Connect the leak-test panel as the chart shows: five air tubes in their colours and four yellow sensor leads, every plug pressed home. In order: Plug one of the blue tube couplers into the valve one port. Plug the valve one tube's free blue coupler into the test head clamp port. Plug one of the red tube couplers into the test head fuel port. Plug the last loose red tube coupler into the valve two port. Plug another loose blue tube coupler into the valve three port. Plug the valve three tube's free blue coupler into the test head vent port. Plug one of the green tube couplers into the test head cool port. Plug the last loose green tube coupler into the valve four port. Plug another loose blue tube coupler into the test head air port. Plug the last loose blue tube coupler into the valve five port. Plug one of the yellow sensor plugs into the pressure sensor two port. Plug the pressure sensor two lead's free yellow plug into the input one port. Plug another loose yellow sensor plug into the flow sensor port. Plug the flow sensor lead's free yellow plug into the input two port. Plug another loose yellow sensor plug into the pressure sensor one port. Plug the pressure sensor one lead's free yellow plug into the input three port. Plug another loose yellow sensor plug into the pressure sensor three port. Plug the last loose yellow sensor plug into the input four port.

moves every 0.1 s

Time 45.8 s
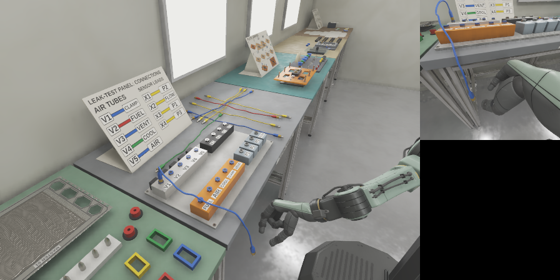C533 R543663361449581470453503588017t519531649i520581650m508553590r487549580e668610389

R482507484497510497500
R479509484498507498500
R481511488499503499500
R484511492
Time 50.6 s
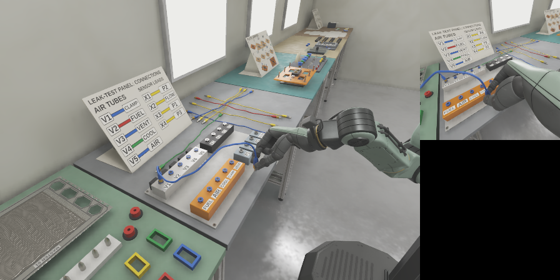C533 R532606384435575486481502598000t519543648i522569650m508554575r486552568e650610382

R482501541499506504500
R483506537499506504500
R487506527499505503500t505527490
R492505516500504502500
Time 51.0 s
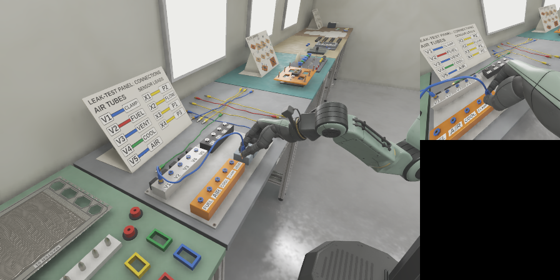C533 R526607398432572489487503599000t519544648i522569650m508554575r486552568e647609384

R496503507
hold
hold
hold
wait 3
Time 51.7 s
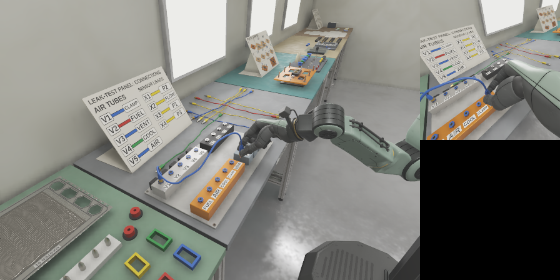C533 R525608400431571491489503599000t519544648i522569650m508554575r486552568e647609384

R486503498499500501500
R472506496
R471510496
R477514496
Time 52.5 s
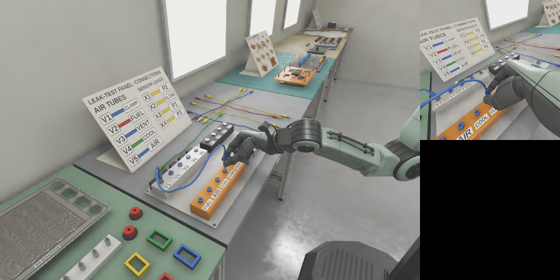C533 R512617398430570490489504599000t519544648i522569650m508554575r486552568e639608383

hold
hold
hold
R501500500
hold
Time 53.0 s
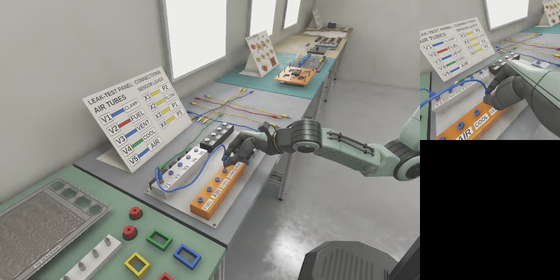C533 R512617398430570489489504599000t519544648i522569650m508554575r486552568e639608383

R500502500
R500504500
R500505500t506526489
R500505500
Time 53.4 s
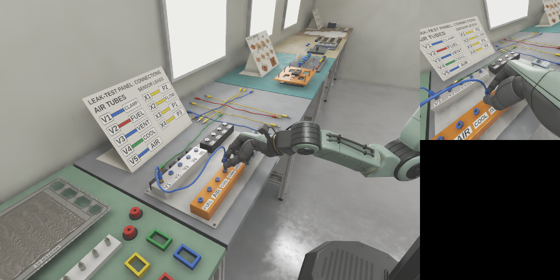C533 R512619398430570489489504599000t520544648i522569650m508554575r486552568e640608383

R500505500
R501505500
R500505500
R500507499
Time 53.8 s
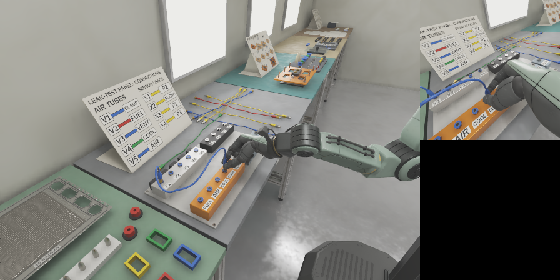C533 R512620398429570490489504599000t521544648i522569650m508554575r486552568e641608383

R500506499
R500500500500500500500
hold
hold
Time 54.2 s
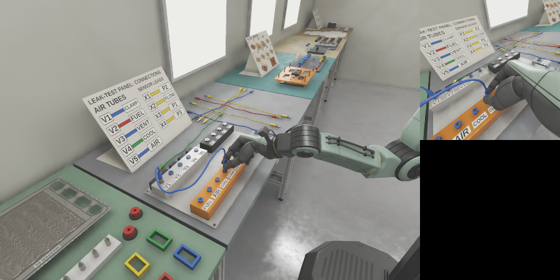C533 R512621398429570490489504599000t520544648i522569650m508554575r486552568e641608383

hold
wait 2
R500503499500500499500
R500506499
R501509499
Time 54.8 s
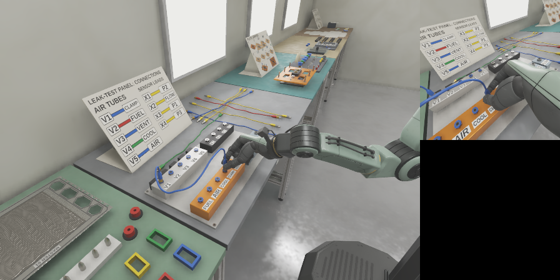C533 R512621398429570490489504599000t521544648i522569650m508554575r486552568e641608383

R501512500
hold
hold
hold
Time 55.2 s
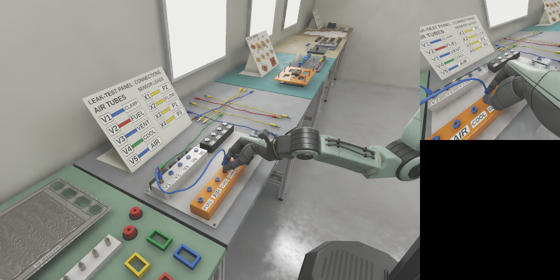C533 R513622398429570490489504599000t522544648i522569650m508554575r486552568e641608383

R500504499
R500501499
R500499499
R500497499
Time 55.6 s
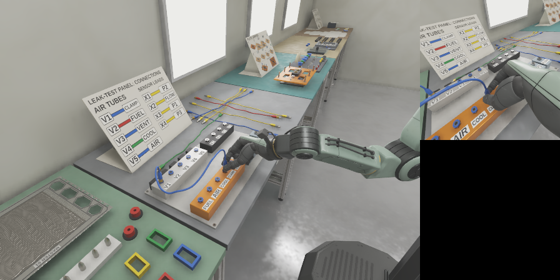C533 R513622398430570490489504599000t521544648i522569650m508554575r486552568e641608383

hold
hold
Rt503519493i503480492
Rt501507498i501493498
Rt500499500i500501500
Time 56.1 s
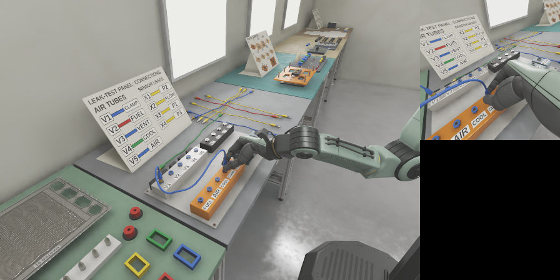C533 R512622398430571490490504599000t520543648i522570650m508554575r486552568e641608383

hold
Rt501499500
Ri500500499
Rt501497500i500502500
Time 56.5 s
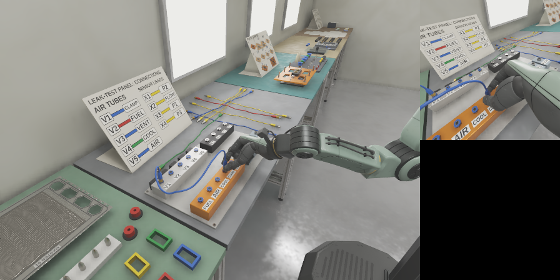C533 R513621398430570490489504599002t520542648i522572650m508554575r486552568e641608383

Rt500493500i499506500m500499503r500498503
Ri499506500m500499505r501497507
Rt499495500i499504500m500499510r501497508
R500500500t499498500m500501506r500499507
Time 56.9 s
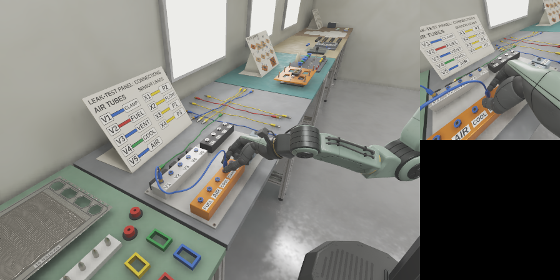C533 R513621398430570490489504599011t520535648i521578650m508552581r487549574e641608383

Ri500499500m500500504r500500505
Ri500499500m500500503
Rm500500503r500500502
hold
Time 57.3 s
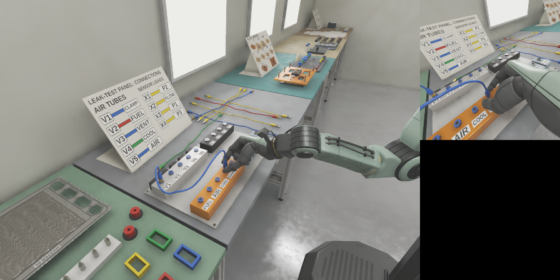C533 R513621398430570490489504599012t519534648i521578650m508553587r487549579e641608383

Rm499500503
R501499500
R506493501
R513485502m500500501
R519477503501501500500
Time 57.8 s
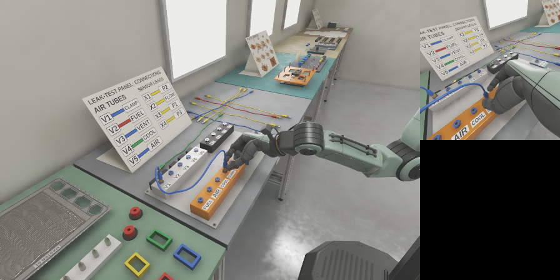C533 R514619398430570490489504599012t519534648i521578650m508552589r486549579e642609384

R523472503503502500500t500498500i500502500
R527465502506506499500t500497500i499503499
R529461502510510499500t500497500
R530459502512511499500i499502500
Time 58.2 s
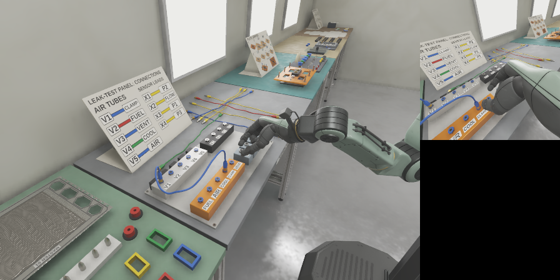C533 R526605399430571499496497600015t519532648i520580650m508552590r486549579e645609383

R530458502512512498500
R530458502513512498500
R530458502513512499500
R530459502513512499500
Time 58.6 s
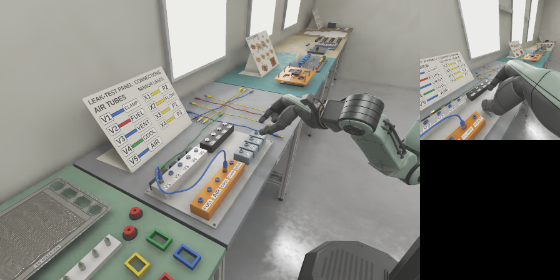C533 R541584401434570528515476596017t519531648i520581650m508552590r486549579e641608379

R530460503513512498500
R531467510512511495500
R531477518511510491500
R528493527509508487500
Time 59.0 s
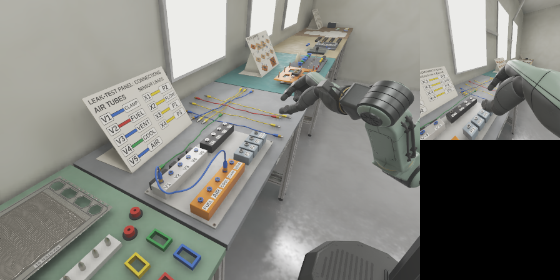C533 R556570406446568550527458587017t519531648i520581650m508552590r486549579e638607376

R525508534505507484500
R522516537502506483500
R520519538501505483500
R517520541499505485500
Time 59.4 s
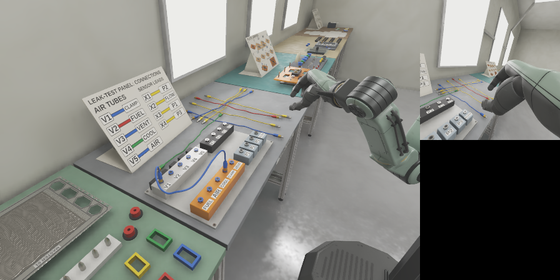C533 R566575420466576556523449583017t519531648i520581650m508552590r486549579e643609381

R514520545496506488500
R509519547492506493500
R504519547490507497500
R502518548490507500500
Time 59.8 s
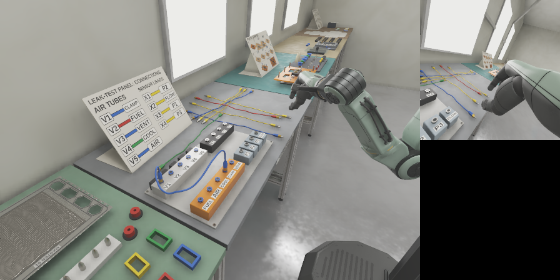C533 R573585442483586548524456587017t519531648i520581650m508552590r486549579e643609386

R502518548489507501500
R502518549489508502500
R502519551489508503500
R502519552489508504500
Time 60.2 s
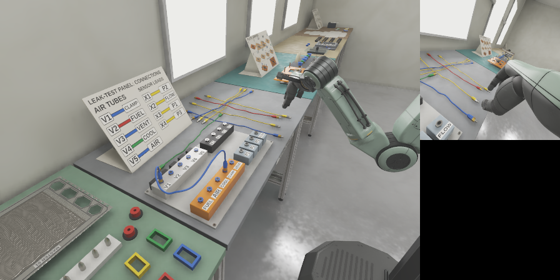C533 R574594463485593534535473590017t519531648i520581650m508552590r486549579e638607394

R502518551489508504500
R502519551489508505500
R503520551490508505500
R505521549490506503500
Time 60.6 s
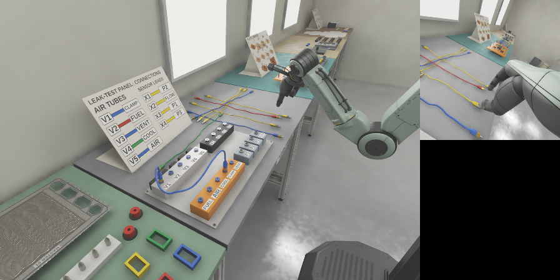C533 R576603485482596519546491588017t519531648i520581650m508552590r486549579e632604406

R507524546491504500500
R509528540492502496500
R511531536492499493500
R512531531494497491500
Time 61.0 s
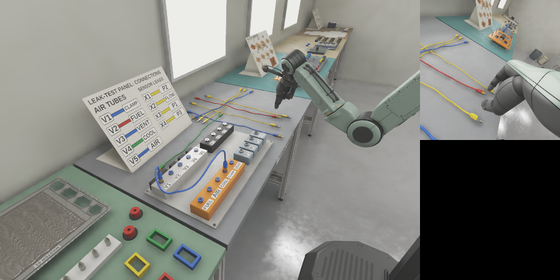C533 R580616503487599505549502587017t519531648i520581650m508552590r486549579e630600417

R511529526495497491500
R508522520496497493500
R505515513498498495500
R503508506500499497500
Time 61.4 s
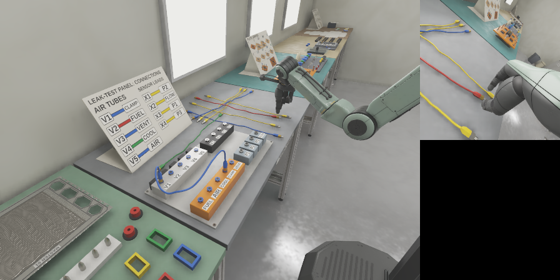C533 R585625511498600498545503589017t519531648i520581650m508552590r486549579e629598422

hold
hold
hold
R494510503500499500500
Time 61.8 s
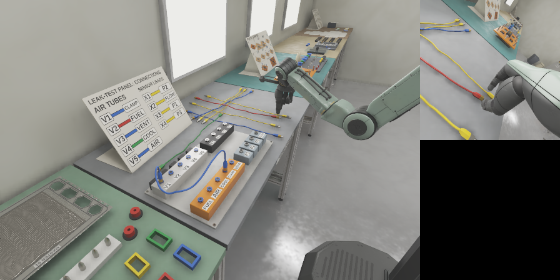C533 R585627512499600498545502589017t519531648i520581650m508552590r486549579e629598422

R490520505500498500500
R492521504500498500500
R496517502
R499509500
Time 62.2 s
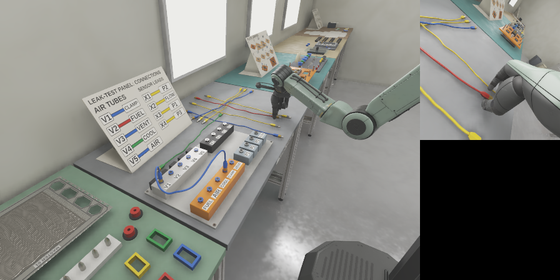C533 R582635513500600497543502590017t519531648i520581650m508552590r486549579e629598422

hold
hold
Rt500501500i500498500
R500501500t500505500i501495500
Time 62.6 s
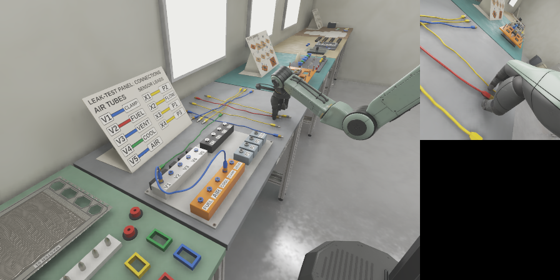C533 R582635513499600498543502590016t519532648i520581650m508552590r486549579e629598422

Ri501495500
Rt500504500i501494500
Rt500503500i500494500
Rt500503500i500494500
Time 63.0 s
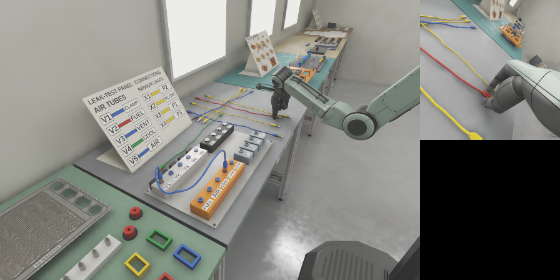C533 R582635513499600498543502590007t520537648i521574651m508552590r486549579e629598422

Rt500503500i501494500
Rt500504500i501493500
Rt500504500i501493499
Rt500504500i501493499
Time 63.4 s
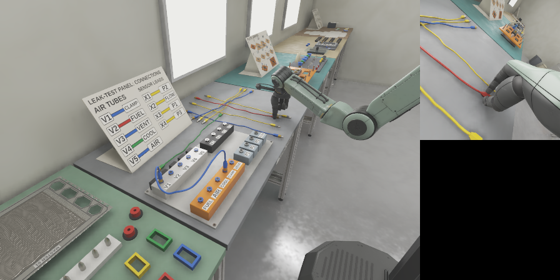C533 R582635513499600498543502590001t520541649i522568651m508552590r486549579e629598422

Rt500501500i500497499
Rt500504499i501494498m500500498r500500499
Rt500505498i501493498m500500496r500500496
Rt500506498i501492498
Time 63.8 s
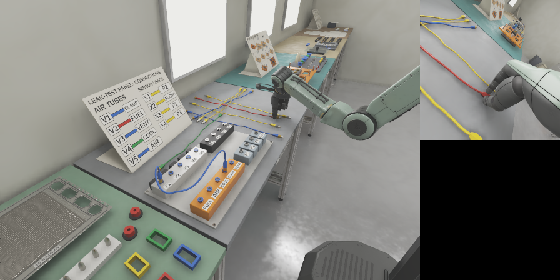C533 R582635513499600498543502590000t520541648i522567651m508552587r486549577e629598422

Rm500500496r500500496
Rm500500496r500500497
Rm500500496r500500497
Rm500500496r500501497
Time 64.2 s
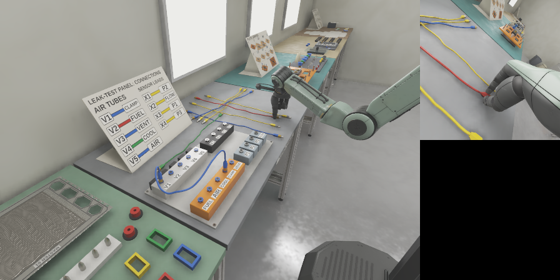C533 R582635513499600498543502590000t519541648i522567651m508553582r486549573e629598422

hold
hold
R511501489500503500500t501506499m500501498r500501499
R523500478500506500500
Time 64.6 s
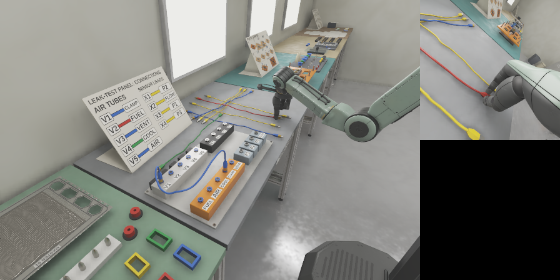C533 R584635512499600498544502590000t519541649i522566651m508553580r486550571e630599421

R528500474500507500500
R528500474500507500500
R533500475
R540501476499502500500
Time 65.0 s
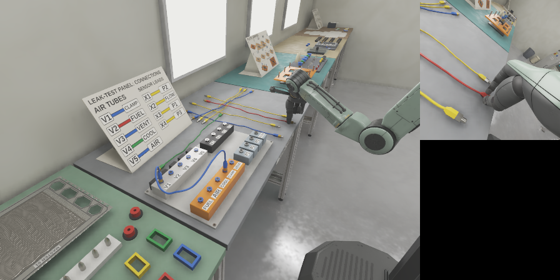C533 R599635499498600499552502585000t520541649i522566650m508554579r486551571e639605411

R544505476
R541510476
R529518482
R514520492t500504499i500498499
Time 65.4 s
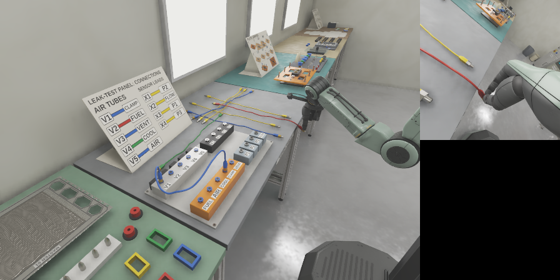C533 R613640490498600498552503585000t520545648i523561649m508554579r486551571e651609398

R504513498t499498501i499505501m500499504r500499503
R500504500500500499500t499495501i499508501m500499507r500499506
Rt500492501i499510501m500501505r500499506
Rt500493500i499508500m500500503r500499504
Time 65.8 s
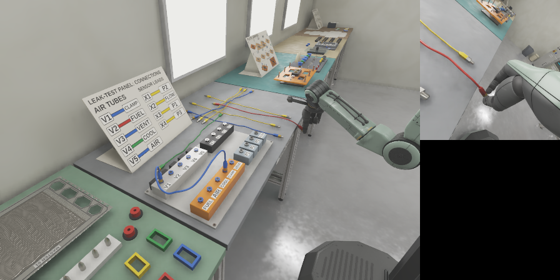C533 R614643490499600498553502585001t519541649i522569650m508553584r486549576e652609397

Rt500492500i499508500m500500503r500499503
Rt500491500i499509500m500500503
Ri499508500m500500503r500500502
Rt500497500
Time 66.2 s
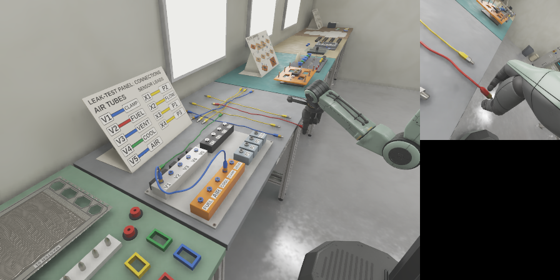C533 R614642490499600498553502585018t519530649i521580650m508553588r486549579e652609397

hold
R500499500t500501500m500499501
R500496500
R500491500500500499500
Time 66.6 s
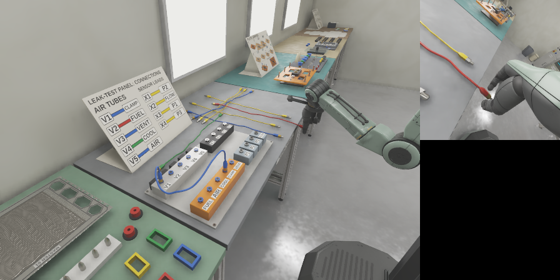C533 R614641489499600498553502585017t519531649i520581650m508552590r486549579e652609397

R501484499499500495500
R502480498498500492500
R501486499498500495500
hold
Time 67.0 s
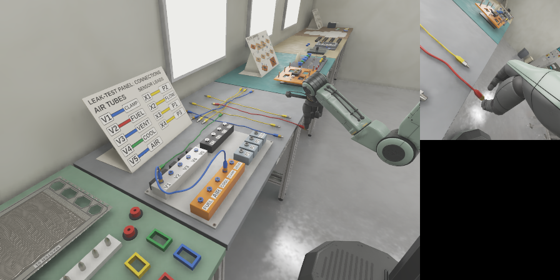C533 R614635489506600496553500585017t519531649i520581650m508552590r486549579e649609400

hold
hold
hold
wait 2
R492504502501502503500
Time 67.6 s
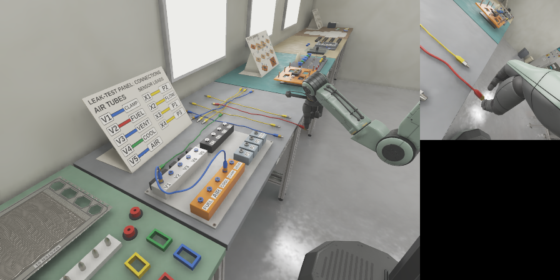C533 R614635489506600496553500585017t519531649i520581650m508552590r486549579e649609400

R485508504502504507500
R489511503502503506500
R495512501
R499507499
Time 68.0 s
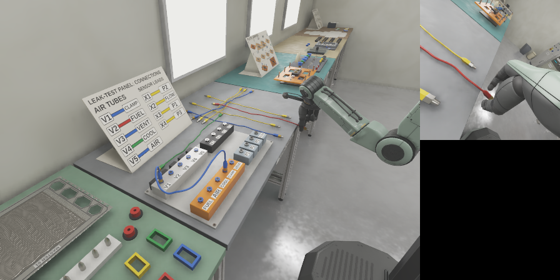C533 R610639490499600498556502583017t519531649i520581650m508552590r486549579e649609400

hold
hold
Rt500503500i500499500
Rt500506500i500496500
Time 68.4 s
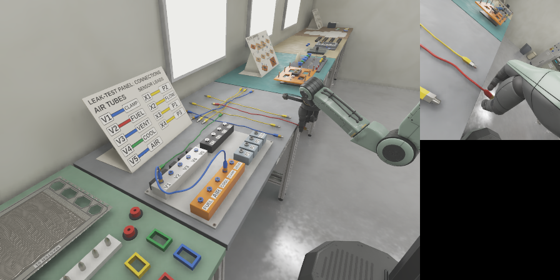C533 R610640490499600498556502583015t520532649i520581650m508552590r486549579e649609400

hold
Rt500505500i500496500
Rt500505500i500495500
Rt500505500
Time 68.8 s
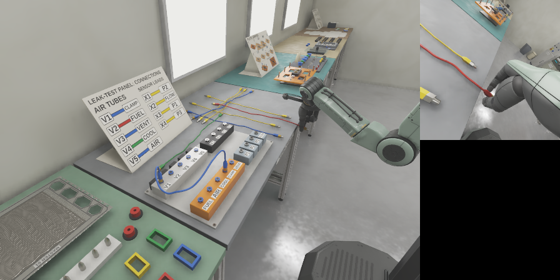C533 R610640490499600498556502583006t520539649i521575650m508552589r486549579e649609400

Rt500505500i501495500
Rt500505500i501495500
Rt500505500i500497500
Rt500503499i500497499
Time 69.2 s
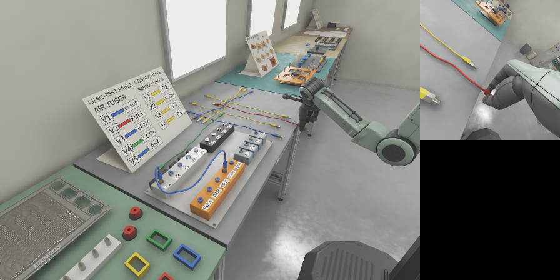C533 R610640490499600498556502583001t520542650i521573651m508552589r486549579e649609400

Rt501505498i501494498m500500497r500500496
Rm500500496
Rt500508498i501492498
Rm500500496r500500497
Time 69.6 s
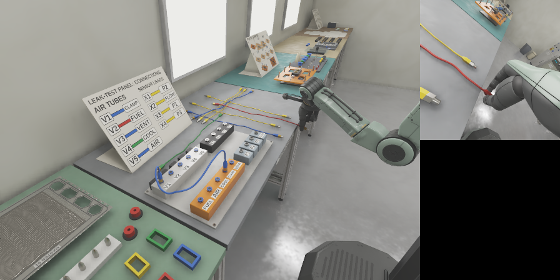C533 R610640490499600498556502583000t520543649i521572650m508552586r486549576e649609400

Rm500500496r500500497
hold
Rt501507498m500500496r500501497
hold
